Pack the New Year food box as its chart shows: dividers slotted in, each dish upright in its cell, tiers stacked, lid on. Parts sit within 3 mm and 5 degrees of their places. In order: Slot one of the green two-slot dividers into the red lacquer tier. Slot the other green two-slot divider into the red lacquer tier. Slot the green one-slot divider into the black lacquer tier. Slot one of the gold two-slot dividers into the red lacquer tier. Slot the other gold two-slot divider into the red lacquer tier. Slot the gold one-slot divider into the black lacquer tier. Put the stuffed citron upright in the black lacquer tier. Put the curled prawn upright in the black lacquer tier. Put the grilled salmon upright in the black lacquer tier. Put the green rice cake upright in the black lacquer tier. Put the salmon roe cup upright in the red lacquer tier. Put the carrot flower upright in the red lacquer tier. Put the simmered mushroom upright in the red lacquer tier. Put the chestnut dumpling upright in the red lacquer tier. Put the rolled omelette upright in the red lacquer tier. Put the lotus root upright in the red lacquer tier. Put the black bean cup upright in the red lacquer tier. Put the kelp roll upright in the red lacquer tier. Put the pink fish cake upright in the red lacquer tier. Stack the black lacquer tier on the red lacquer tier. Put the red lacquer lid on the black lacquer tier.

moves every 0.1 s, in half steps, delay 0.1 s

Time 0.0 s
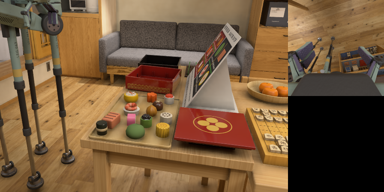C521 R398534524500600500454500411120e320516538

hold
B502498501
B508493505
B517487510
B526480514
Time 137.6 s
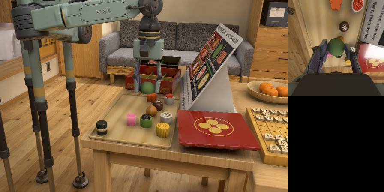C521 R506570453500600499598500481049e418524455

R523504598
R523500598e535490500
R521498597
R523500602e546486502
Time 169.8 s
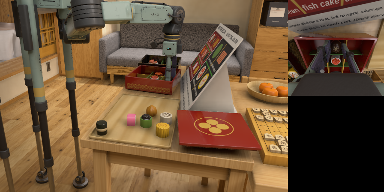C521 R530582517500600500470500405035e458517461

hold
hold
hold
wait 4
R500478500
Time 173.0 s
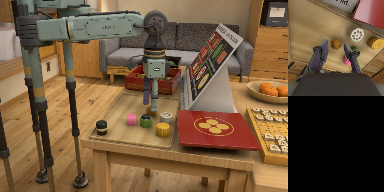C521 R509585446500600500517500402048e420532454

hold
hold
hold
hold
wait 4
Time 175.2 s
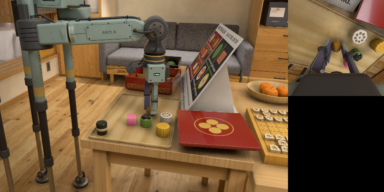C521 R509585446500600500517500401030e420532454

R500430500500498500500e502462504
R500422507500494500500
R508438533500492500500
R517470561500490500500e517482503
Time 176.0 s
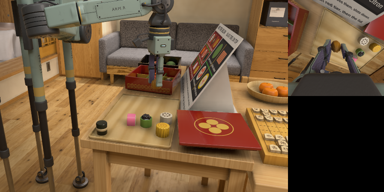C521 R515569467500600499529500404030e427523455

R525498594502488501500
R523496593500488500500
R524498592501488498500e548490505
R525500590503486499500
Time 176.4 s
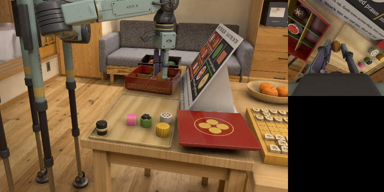C521 R520568487500600499538499407030e437520456

R523506586502486501500
R521514573500488500500e550498509
R514524546
R504530516503496499500
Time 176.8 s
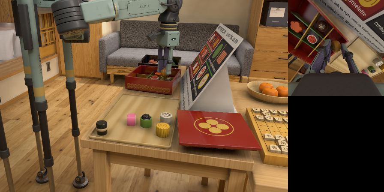C521 R524571503500600499545499411030e447520457

R499536502503498499500
R500536500
R500534500
R500530500e499510497
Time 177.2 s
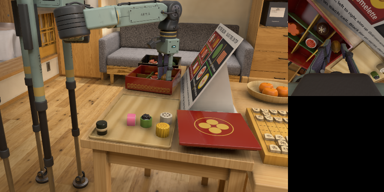C521 R524579503500600500546500411030e447525456

R500518500
hold
hold
hold
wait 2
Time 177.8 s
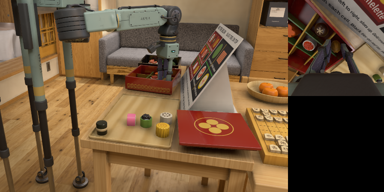C521 R524581503500600500546500411030e447525456

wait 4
R502502497
R503504495
hold
hold
hold
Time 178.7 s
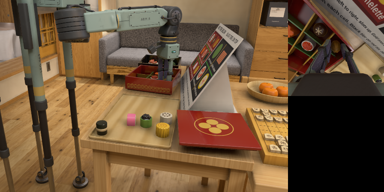C521 R525581502500600500546500411030e447525456

R500500500500500500508
hold
hold
hold
hold
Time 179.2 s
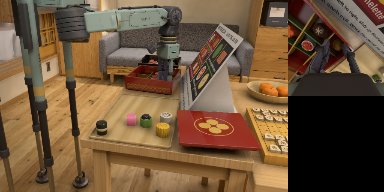C521 R525581502500600500546500411038e447525456

hold
hold
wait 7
R500500500500500500495
hold
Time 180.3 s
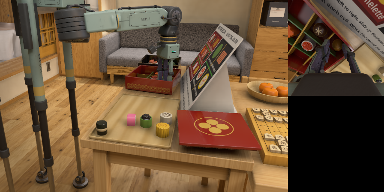C521 R525581502500600500546500411038e447525456

hold
hold
R500500500500500500496
hold
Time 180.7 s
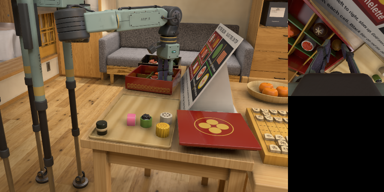C521 R525581502500600500546500411028e447525456

R500500500500500500497
hold
hold
hold
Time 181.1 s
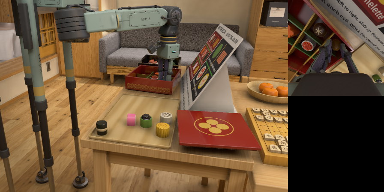C521 R525581502500600500546500411025e447525456

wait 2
R500478500500500500508
R500456496500502500500
R499448478500508500500
R497456459500514500511e476476502
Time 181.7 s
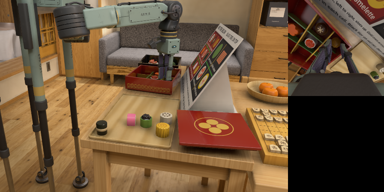C521 R525574501500600500544500410025e446522456

R493474433500516500500
R490490415500518500512
R490500403500520500500e457504493
R490502401499520502507
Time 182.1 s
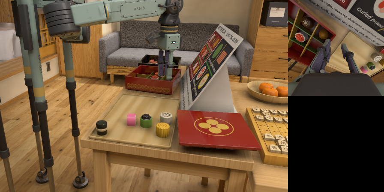C521 R523571483500600501531501405038e438522455

R489502405499518502500
R489502402500520500500e472504497
R490502403498520499500
R491500402497518501504
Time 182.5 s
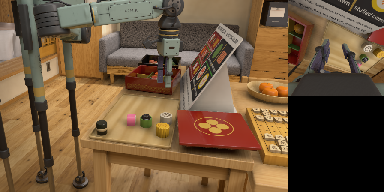C521 R521571462500600501517501401039e432523455

R494502405498518499500e491502499
R494504405498520499500
R491502406498520499500
R488504407497520501503e504500500
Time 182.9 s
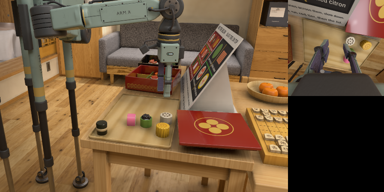C521 R519571442500600501503501400043e430524454

R489502405497520501500
R492502404498518499500
R492510409500518500500e522504499
R494518420499518502500
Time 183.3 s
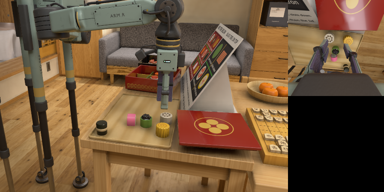C521 R516572421500600501489501401046e434525454

R498528450497512501500
R499538483498506499505
R499536497
R500530500
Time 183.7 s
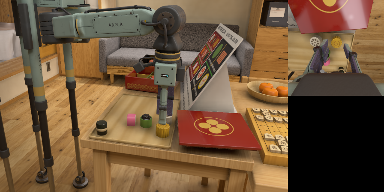C521 R516579415500600501482501402052e435529454

R502530501498500499496
R502530501e496508500
R500518500
hold
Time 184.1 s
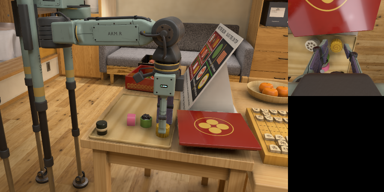C521 R516585415500600500482500402048e435531454

hold
hold
R502502501
hold
hold
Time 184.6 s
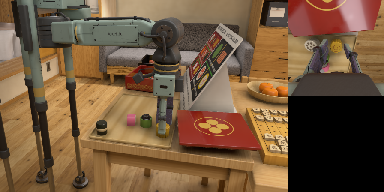C521 R516585415500600500482500402048e435531454

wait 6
R500500500500500500486
hold
hold
hold
hold
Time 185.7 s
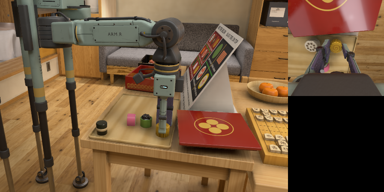C521 R516585415500600500482500402036e435531454

hold
hold
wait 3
R500476500
R500452500500502500500
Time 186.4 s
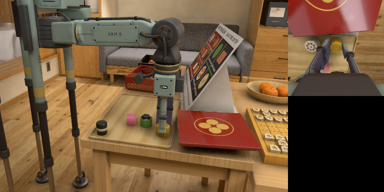C521 R516583415500600500482500402035e435530454

R499430506499510502500
R496426519499518502500e497458505
R489446549500520500500
R482476578500522500500
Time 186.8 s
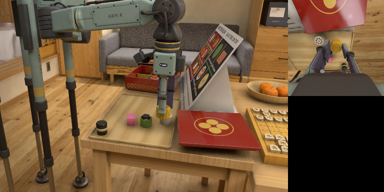C521 R515569420500600499472499404035e433523455

R481496594502522501500e450490502
R482498601502522501500
R479498602502522501500
R480500600503522499500e464488506
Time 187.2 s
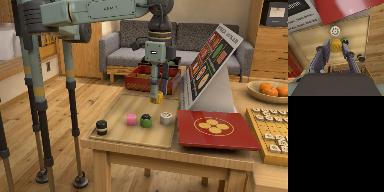C521 R510568443500600499454499411035e423521455

R480502600503522499500
R478502603502524501500
R478498599502524501500e480482507
R479498602503524499500
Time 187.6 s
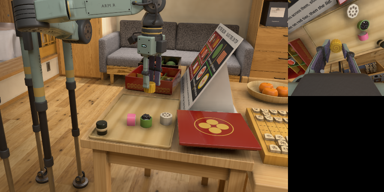C521 R506568462500600499441499419035e417517457

R478500599503524499500
R478500599502524501500e496478507
R479500602502526501500
R479498602503526499500e504470509
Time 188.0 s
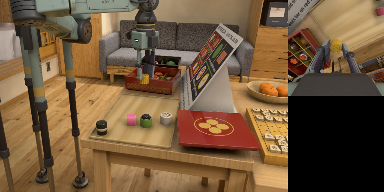C521 R502568484500600498427499431035e415512458

R479500602504526500500
R477502601503526502500e525500497
R479506594502524501500
R483512583503522499500
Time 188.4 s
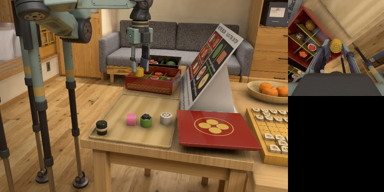C521 R497569505500600499415499447035e419509459

R490524552503516499500
R497534524502510501500
R502536508
R502536504
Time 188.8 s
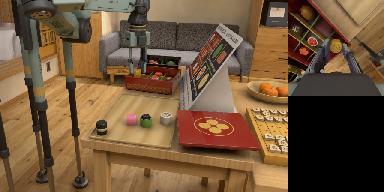C521 R496575512499600500411499454035e423509459

R500534500501500498500
R501532498
R501518498
R500506500
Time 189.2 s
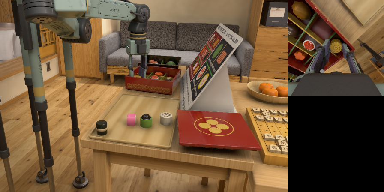C521 R496581512500600500411500454035e424512458

hold
hold
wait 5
R498500499
R497502498
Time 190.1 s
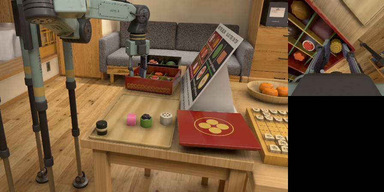C521 R496581512500600500411500454035e424512458

hold
hold
hold
hold
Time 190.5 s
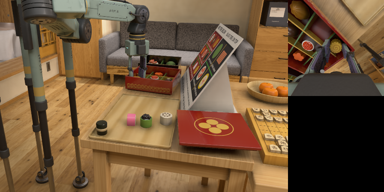C521 R495581512500600500411500454035e423512458

R500500500500500500505
hold
hold
hold
hold
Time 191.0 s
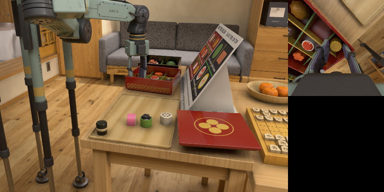C521 R495581512500600500411500454040e423512458

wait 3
R498478499
R500456496500498500500
R505450475500486500500
R515458451499474502505
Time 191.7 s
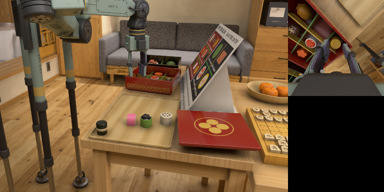C521 R496574510501600500413500450040e421511458

R524474426499466502500e484520495
R531490409500464500500
R531498402500464500500
R531502402500462500500e498526492
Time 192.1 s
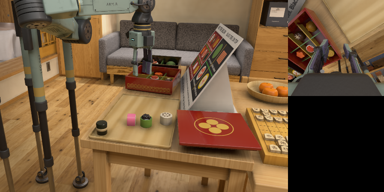C521 R502570491500600501429501429045e418518456

R530504404497462501500
R531504402497462501500
R530504404498464499500
R529502401498464499500e514516497
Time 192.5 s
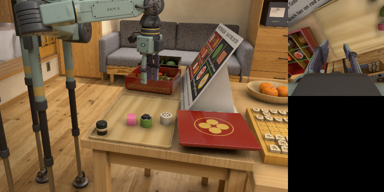C521 R508571471500600501451501413045e420523455

R530504399498464499500
R536504398498462499505
R535504402498464499500e534508497
R533506406497464498500
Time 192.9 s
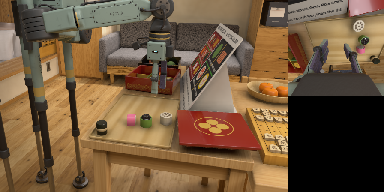C521 R515572449500600502477502403050e426526454

R529510408496464500500
R525516419497466501500
R517526448498474499500
R505534480497488498500e501512498
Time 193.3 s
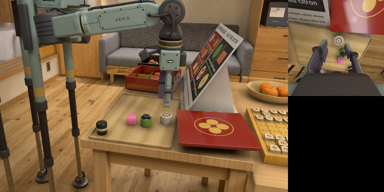C521 R520575433499600501501501400050e434529454

R501538494497496498503
R501534498
R500534500
R500532500500500500494
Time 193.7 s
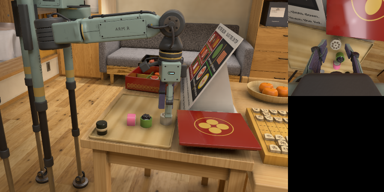C521 R520583432500600500503500400053e433533453

R501522498
hold
hold
hold
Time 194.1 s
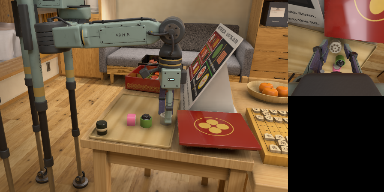C521 R520585432500600500503500400048e433534453

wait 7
R500500500500500500486
hold
hold
hold
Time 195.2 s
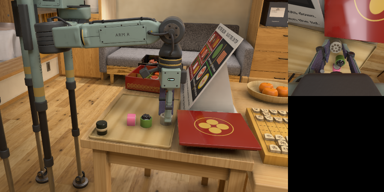C521 R520585432500600500503500400036e433534453

hold
hold
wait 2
R500476500
R500452500500498500500e502470504
